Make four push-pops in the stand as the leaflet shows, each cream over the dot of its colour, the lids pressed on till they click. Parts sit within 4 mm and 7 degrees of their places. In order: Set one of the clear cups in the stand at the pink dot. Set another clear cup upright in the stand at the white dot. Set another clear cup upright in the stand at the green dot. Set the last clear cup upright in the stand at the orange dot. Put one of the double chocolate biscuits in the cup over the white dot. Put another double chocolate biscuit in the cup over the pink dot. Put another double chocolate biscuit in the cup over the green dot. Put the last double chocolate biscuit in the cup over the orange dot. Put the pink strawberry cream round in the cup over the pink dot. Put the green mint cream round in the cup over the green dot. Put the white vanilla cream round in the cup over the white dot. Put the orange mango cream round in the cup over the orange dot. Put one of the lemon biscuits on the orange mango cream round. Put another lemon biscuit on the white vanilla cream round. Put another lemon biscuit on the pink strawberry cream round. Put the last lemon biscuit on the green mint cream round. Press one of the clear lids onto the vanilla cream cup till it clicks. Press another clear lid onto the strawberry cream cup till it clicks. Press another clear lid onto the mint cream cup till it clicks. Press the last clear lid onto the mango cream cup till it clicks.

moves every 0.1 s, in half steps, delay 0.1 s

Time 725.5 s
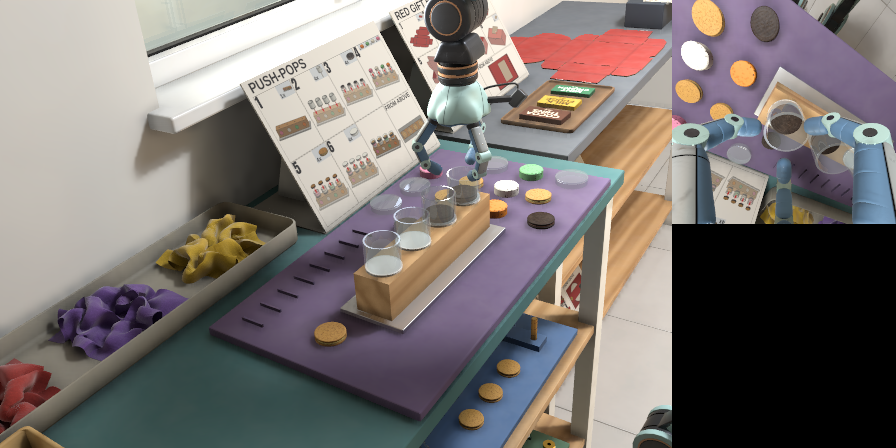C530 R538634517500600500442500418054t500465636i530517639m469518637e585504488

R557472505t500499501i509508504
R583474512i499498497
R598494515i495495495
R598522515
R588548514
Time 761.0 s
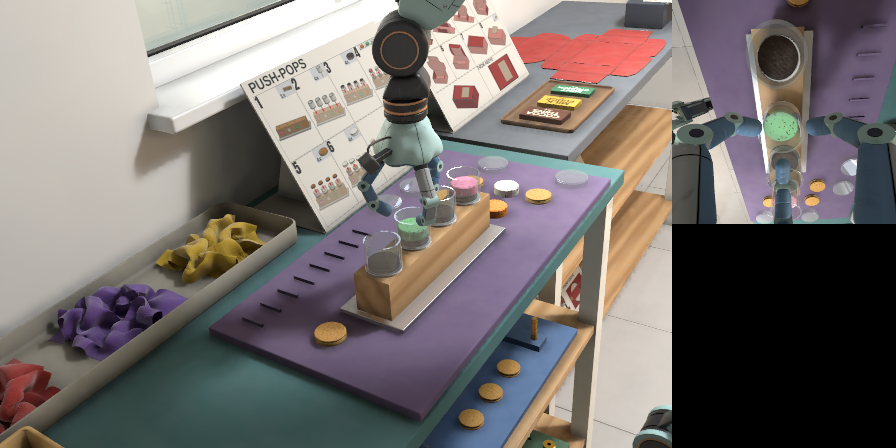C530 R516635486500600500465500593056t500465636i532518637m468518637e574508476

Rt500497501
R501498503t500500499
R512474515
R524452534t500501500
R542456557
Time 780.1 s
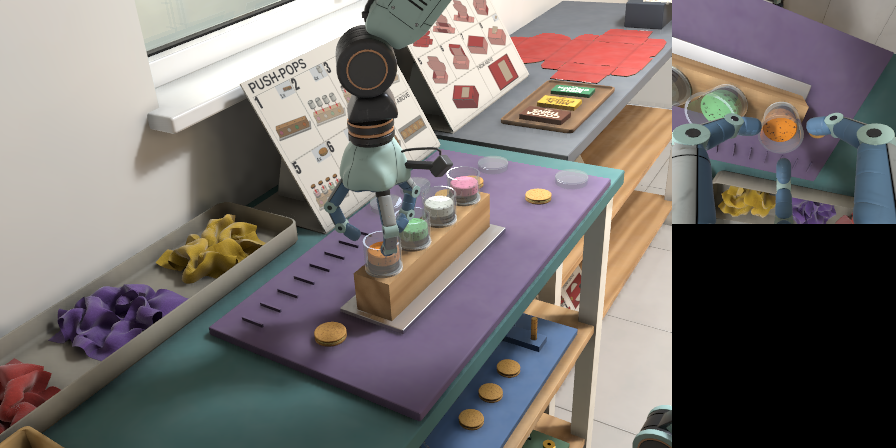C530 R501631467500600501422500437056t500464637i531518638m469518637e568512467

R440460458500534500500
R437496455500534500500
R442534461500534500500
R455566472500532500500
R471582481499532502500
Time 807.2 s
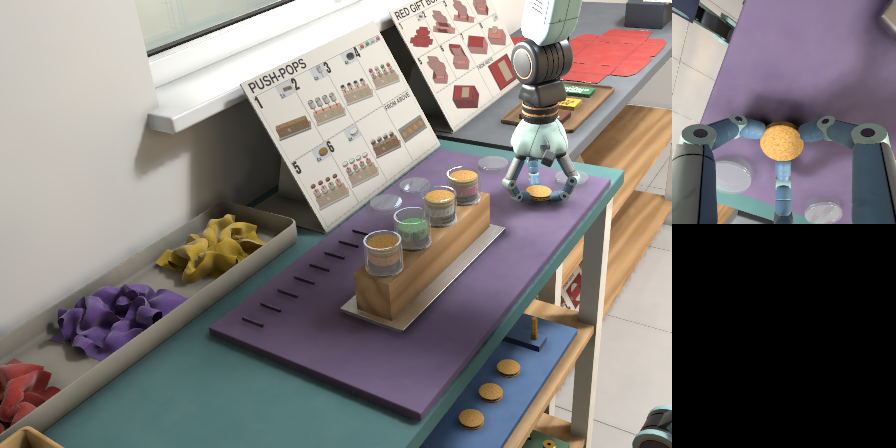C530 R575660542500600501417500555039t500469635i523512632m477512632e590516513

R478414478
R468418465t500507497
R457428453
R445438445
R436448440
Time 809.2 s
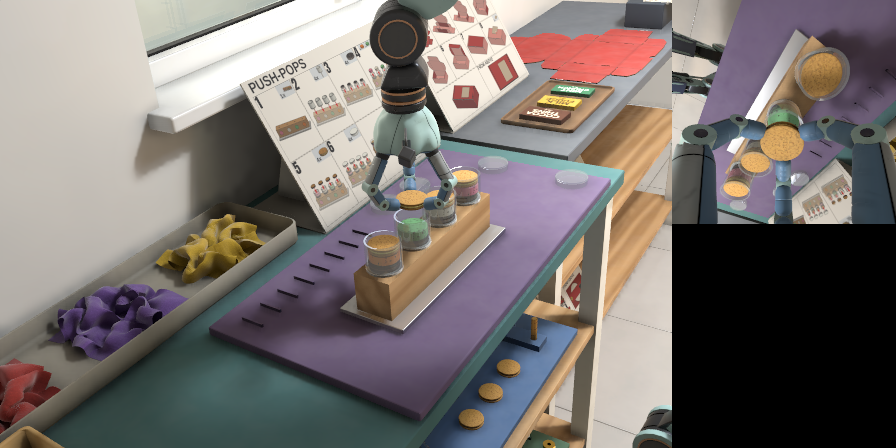C530 R515630485501600501417500555039t500470634i524512633m476513633e576506475

hold
hold
hold
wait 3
R499508502
R499518504498500499500
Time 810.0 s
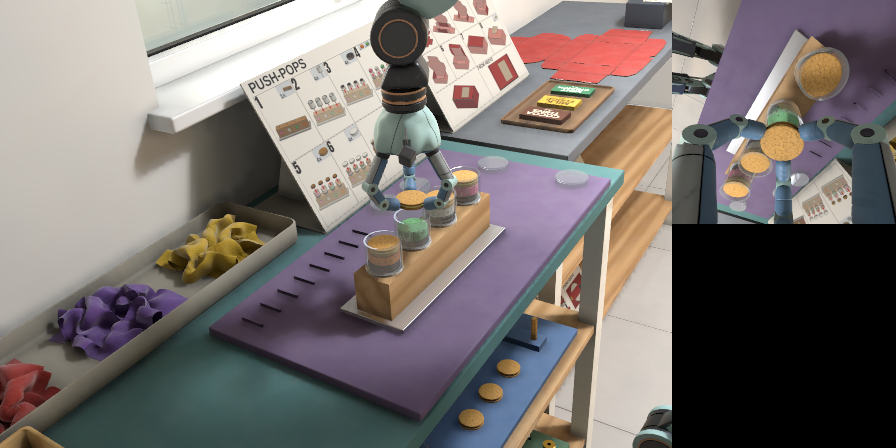C530 R515630485500600501417500555039t500470634i524512633m477513633e576507475

R497522501
R500522500m509493496
R500514500
hold
R500500500
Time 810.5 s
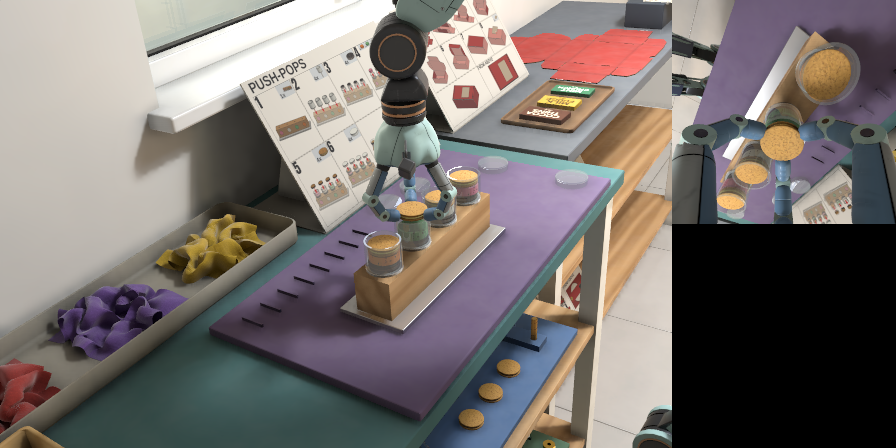C530 R515635485501600500417501556039t500470634i523512633m476512633e573509476

hold
Rt500506496i494496497m508495496
Rt500502499i498499499m503498499
Rt500499500i501500500m499500500
Rt500497500i503502500m497502500
Rt500495502i504502500m496502500
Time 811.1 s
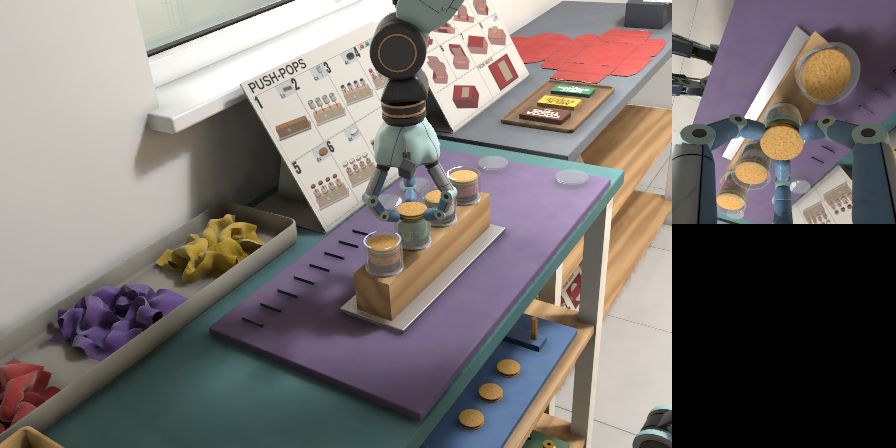C530 R515635485501600500417501555042t500469634i524513633m475513634e573509476

Rt500493505i508505505m492505505
Rt500493504i506504504m495504504
Rt500493503i503503503
Rt500496501m500501500
Rt500502499
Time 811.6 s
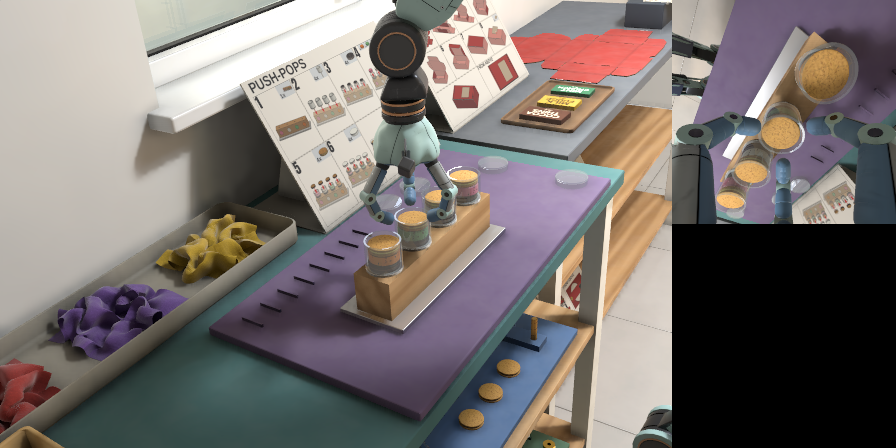C530 R515635485501600500417501555057t500462637i531518637m468517637e573509476

R501496504
R502482524500502500500t500502500
R503468547500504500500
R506472574500506500500
R508486594500508500500
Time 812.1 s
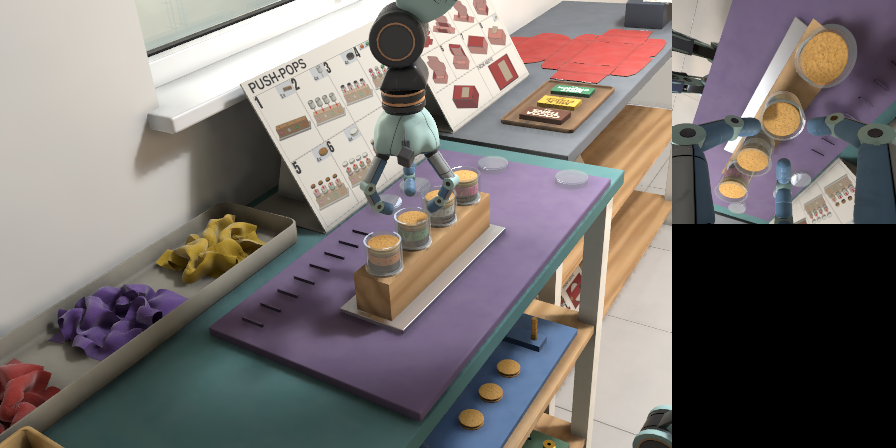C530 R516631493500600500418500557056t500464637i531518637m469518637e576507479

R507500602500508500500
R508506600502506501500
R508506598503506499500
R508508594503508499500
R507512596502508501500
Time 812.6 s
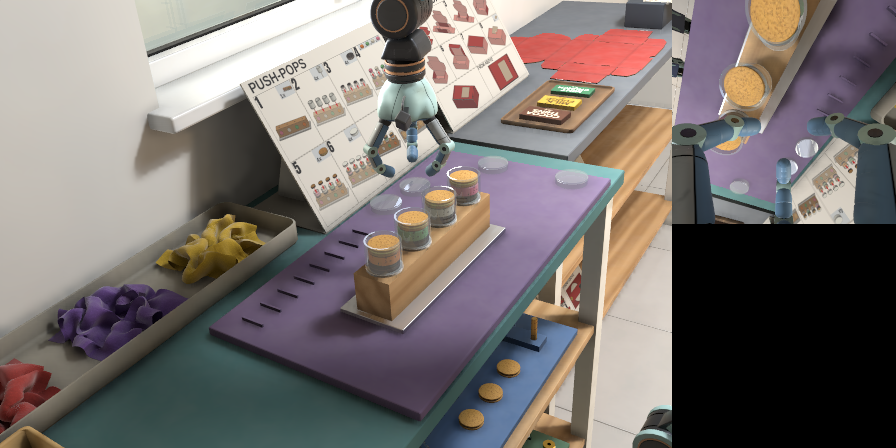C530 R519631520501600500422501563056t500464637i531518637m469518637e576511491

R506516597500508500500
R506516597500508500500
R505516595502506501500
R503516594502506501500
R505518591502506501500
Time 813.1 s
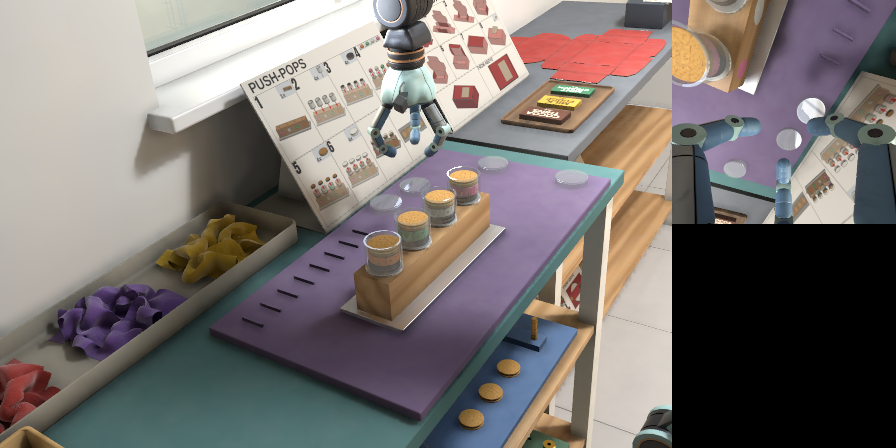C530 R521635547501600499427501568056t500464637i531518637m469518637e574521505

R505516578502506501500
R505512559502506501500
R503508533
hold
hold
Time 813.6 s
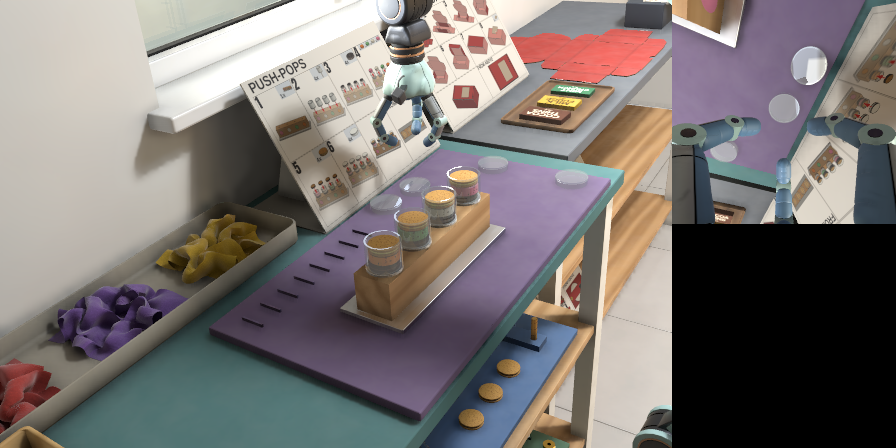C530 R522638563500600500430501571056t500464637i531518637m469518637e574528512

hold
hold
hold
Rt500494504i505503504m495503504
Rt500480510i517510510m483510510
Rt500465510i531518510m469518510
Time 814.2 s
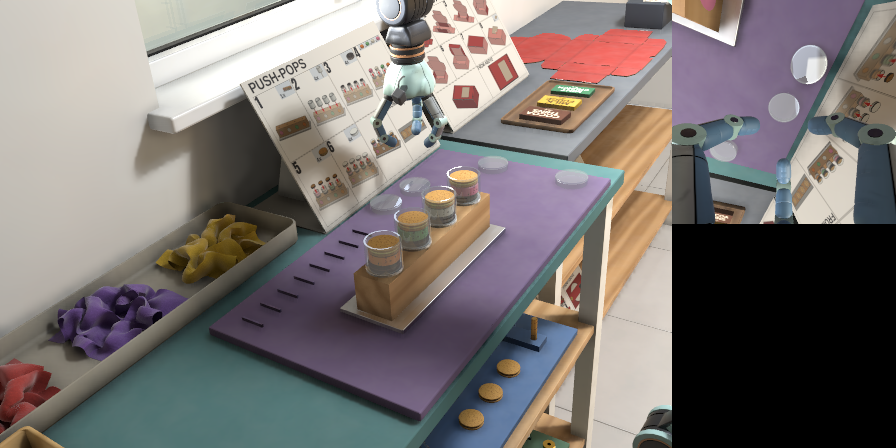C530 R522638562500600500430500571071t500456642i537522642m463521642e574527512

Rt500466506i530517506m470518506
Rt500475500
Ri512507498m489507498
hold
Rt500498499
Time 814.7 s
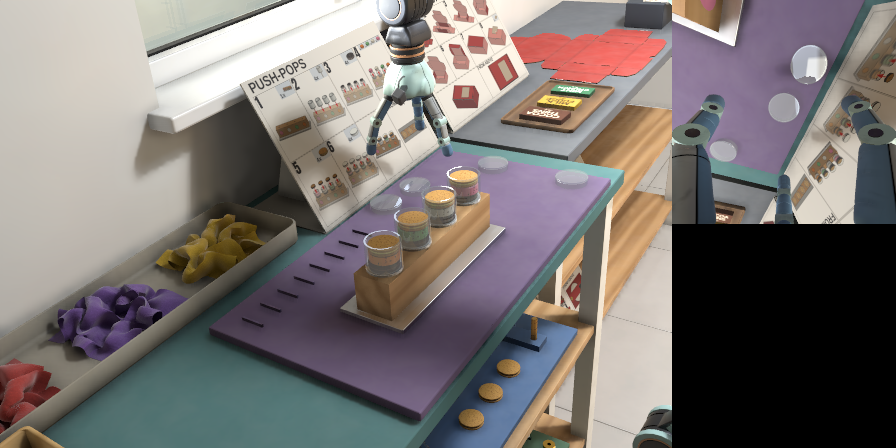C530 R522638562500600500430500571142t500419647i569540647m431540648e574527512

hold
Rt500505500i495497500m504497500
Rt500513500i490494500m510494500
Ri490494500m510494500
Rt500509499i491495499m509495499
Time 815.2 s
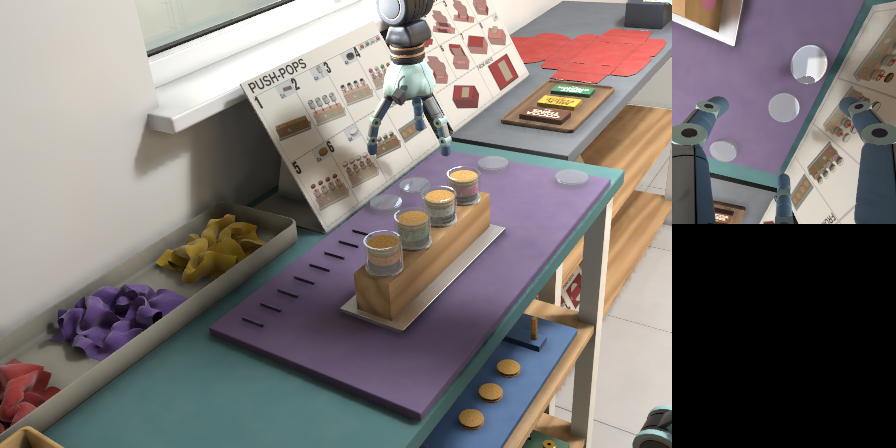C530 R522638562500600500430500571126t500429647i562536647m439535647e574527512

Rt500506500i491494500m509495500
Rt500505500i490494500m509495500
Rt500505500i489494500m510494500
Rt500506500i490494500m510494500
Rt500507500i490494500m510494500
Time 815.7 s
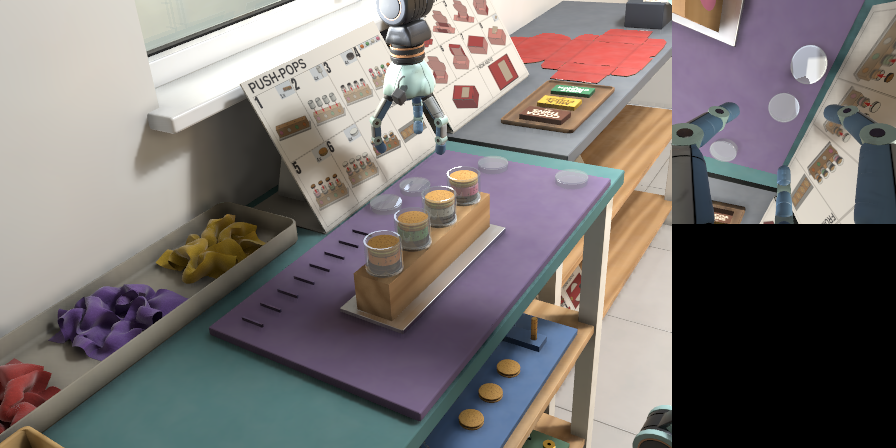C530 R522638562500600500430500571098t500438647i547527647m452527647e574527512

Rt500508500i491495500m510494500
Rt500509500i496498500m504498500
Rt500509500i496498500m504498500
Rt500509500
Rt500501500i495497500m505497500
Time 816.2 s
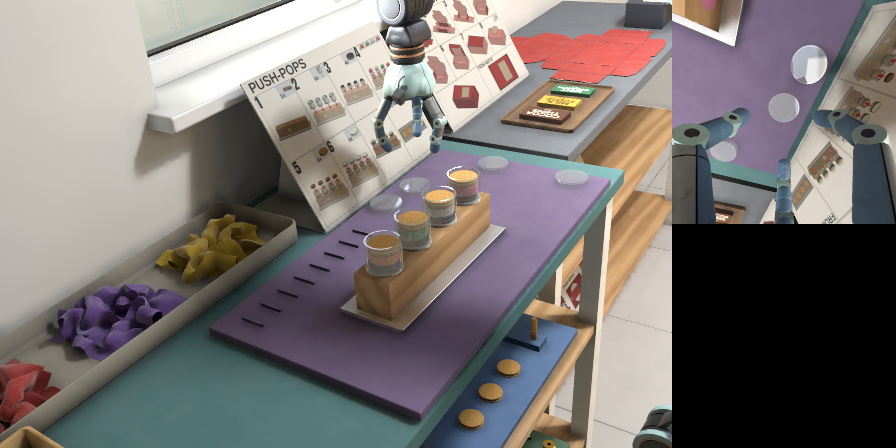C530 R522638562500600500430500571076t500452647i539522647m461522647e574527512

Rt500509499i485491497m516491497
Rt500504499i496498499m505497499
R500504500t500503500i504502500m496502500
R500526500
R500550500
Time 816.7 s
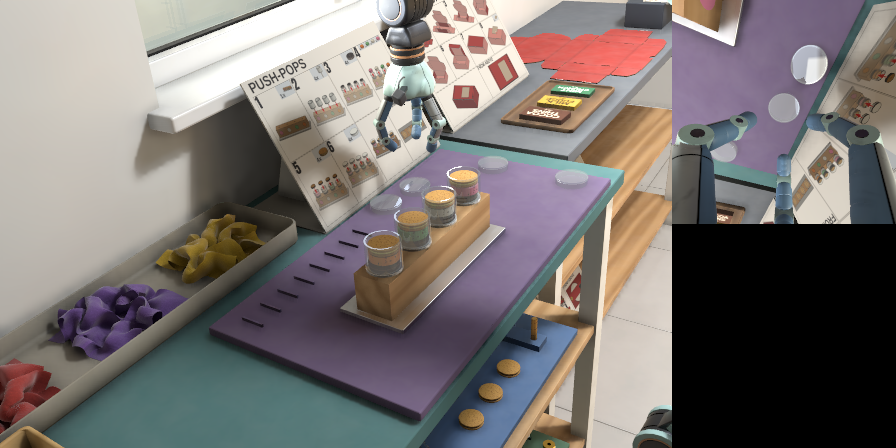C530 R522641562500600500430500571068t500457646i536520646m465520646e573529512

R499564502
R499564502
R500558500
R501548498
R500538500
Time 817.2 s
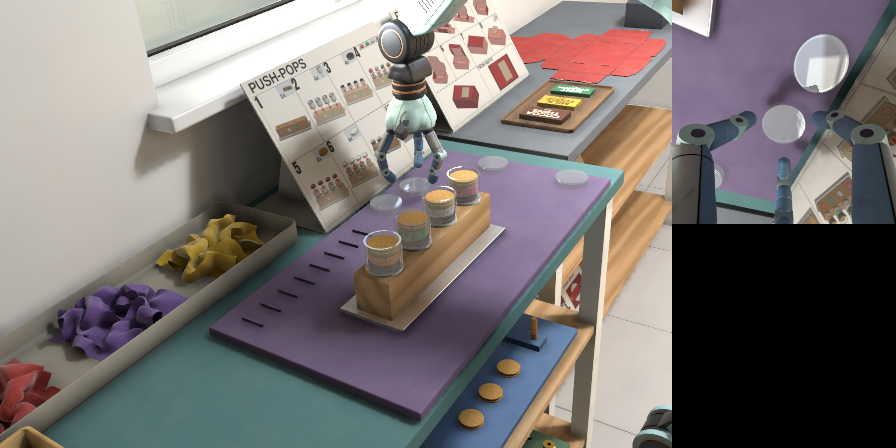C530 R522657562501600500430501571071t500456647i538521646m462522646e569538516

R499530502
R500518500
hold
hold
Rt500512500i490495500m510494500
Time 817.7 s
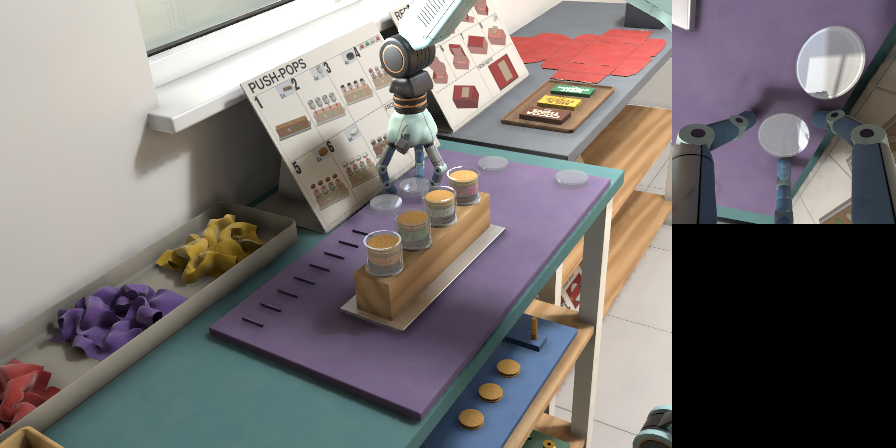C530 R522661563500600500430500571071t500456647i538521646m462521646e568540517

hold
Rt500512500i490494500m510494500
Rt500513500i490494500m511494500
Rt500505498i494497498m507496498
Rt500514494i481489492m520489492
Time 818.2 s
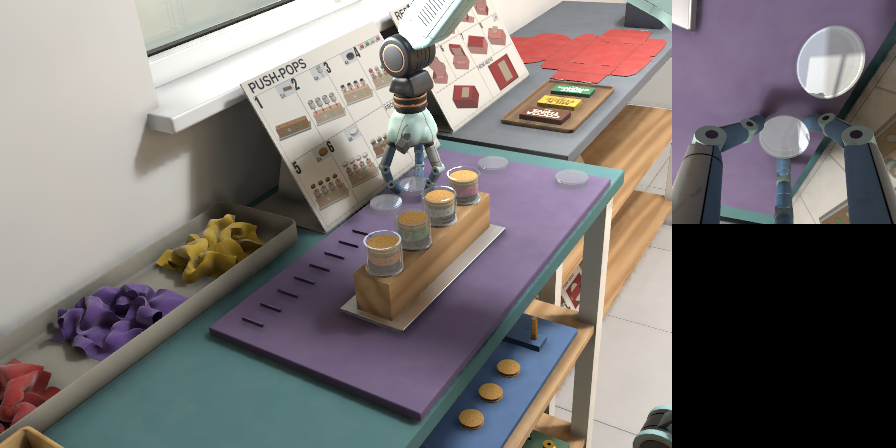C530 R523660563501600500430500571053t500468648i530517647m468519648e568540517

Rt500523488i470482483m532482483
Rt500526488i467481482m535481482
R500490494
R502466482m534481483
R502442465
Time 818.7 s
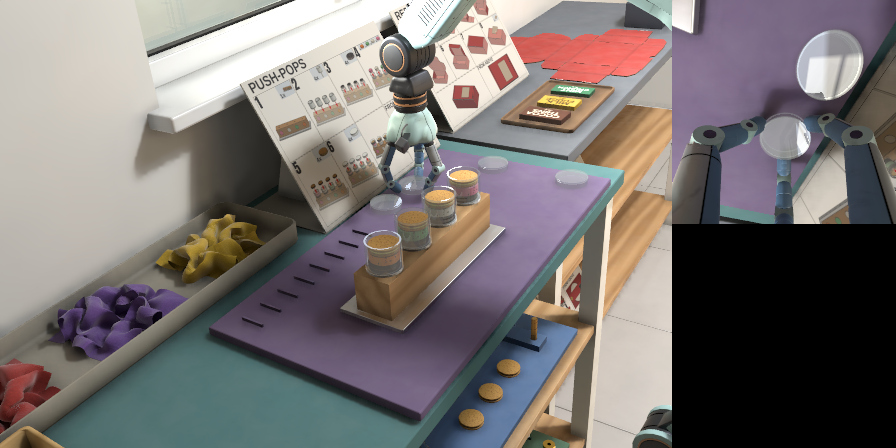C530 R522658561500600500430500571051t500469646i529517646m469518646e569537516

R504432446501498498500
R506432434501496498500
R508432427
R508434422498496499500
R509440419
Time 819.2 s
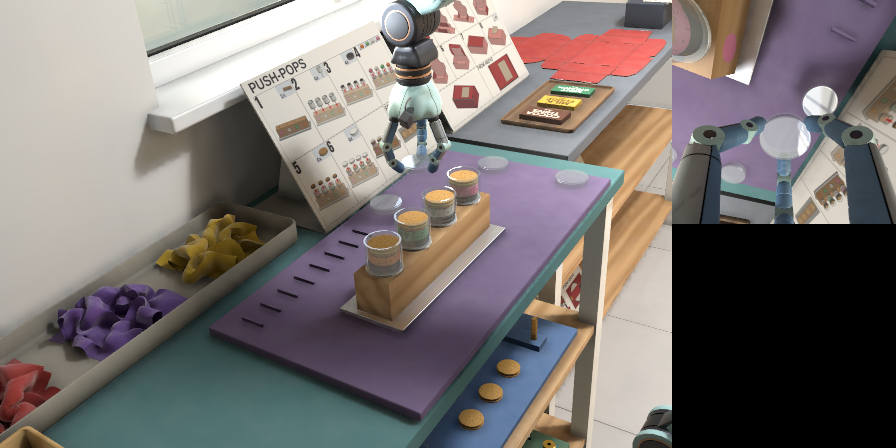C530 R524639543500600501428500569051t500469646i529517646m469518646e575518502

R510444417498498499500
R509444412498496499500
R509450408
R509454406499498497500
R509464408498498499500
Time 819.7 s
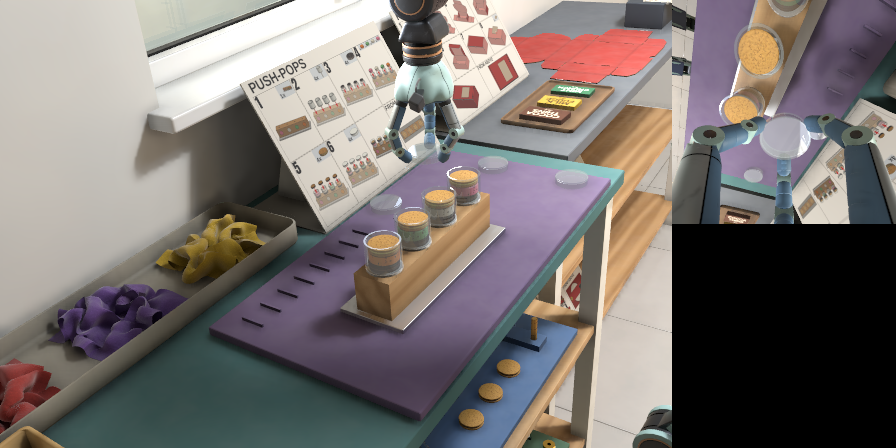C530 R526625518501600501426500567051t500469646i529517646m469518646e583505487

R507478407498496499500
R505500424
R503526450498498499500
R500532475
R501516492
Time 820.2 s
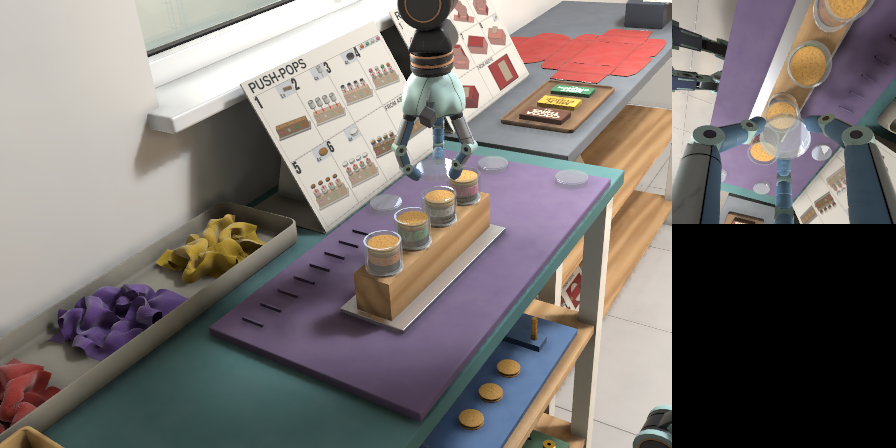C530 R527625501501600501425500566051t500469646i529517646m469518646e585502480

Ri467482482
hold
hold
hold
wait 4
R502516505484500503500
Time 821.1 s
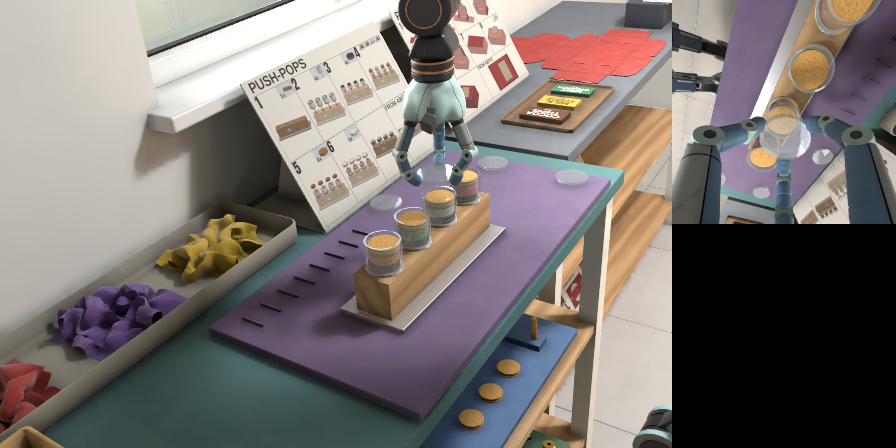C530 R527626501501600500425500566051t500469646i529517646m469518646e584502480

R506530508471500505500
R504526508477500505500
R502518501
R499508491497500501500
R496502486500500500500
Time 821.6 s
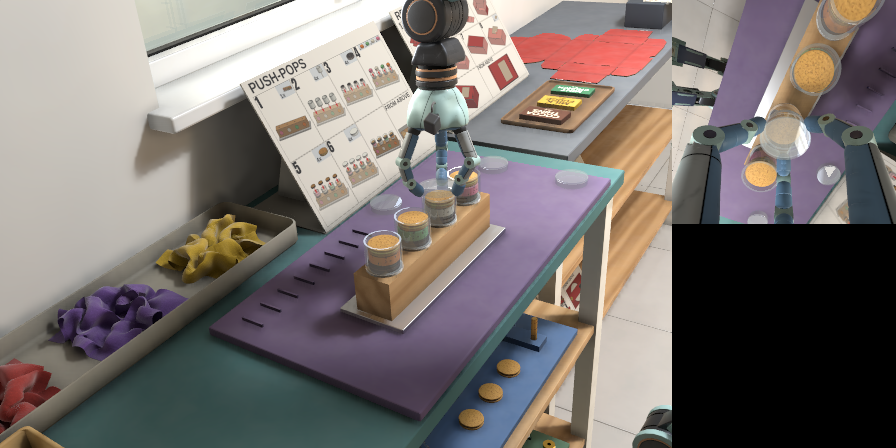C530 R528632501498599485424508565051t500469646i529517646m469518646e582505485

R498504489511500498500
R498506493520500496500t500524490i467482482m535483483
R500506494520500496500
R501508498516500497500
R500506500509500499500
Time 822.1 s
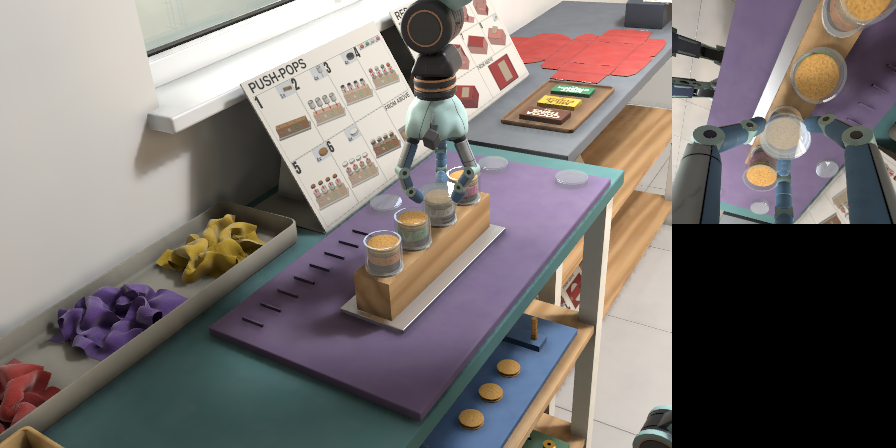C530 R527634499501600499424501565051t500469646i528517646m469518646e581505482

hold
hold
hold
hold
R499510502
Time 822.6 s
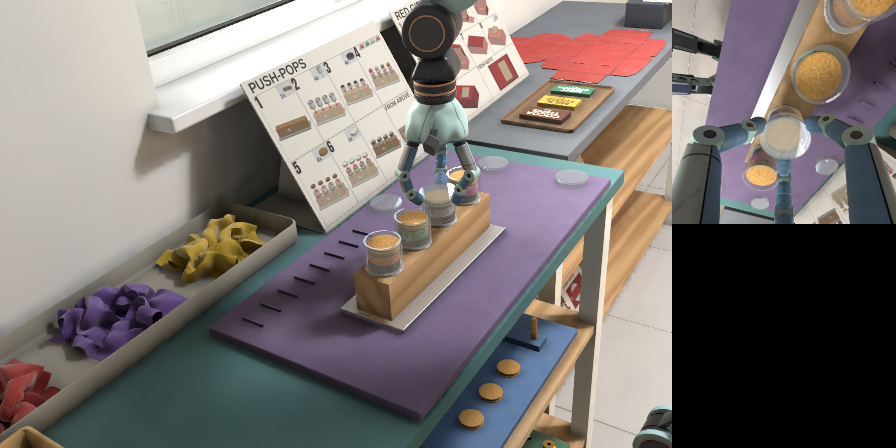C530 R527634499501600500424500565051t500469646i529517646m469518646e580505481

R499518502
R500516500
R500510500
R498496499
R498484499t500525489i468481483m533481483
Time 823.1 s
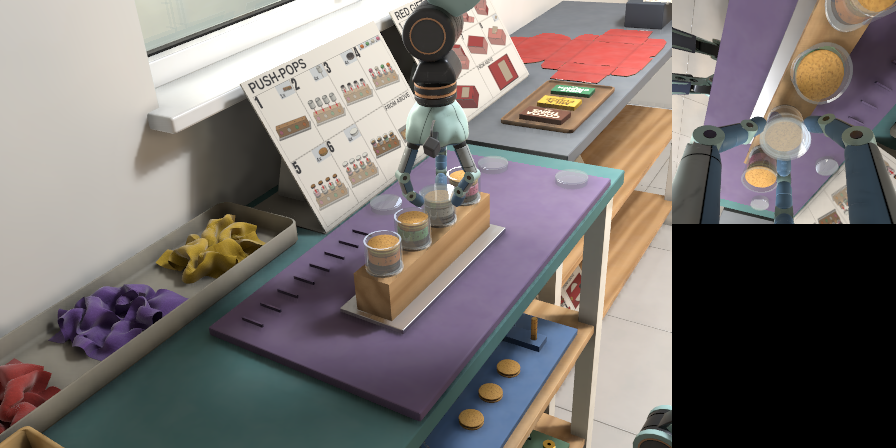C530 R527634500500600500424500565051t500469646i528517646m469518646e580505481

R498484499
R501490498
hold
hold
hold
R500500500
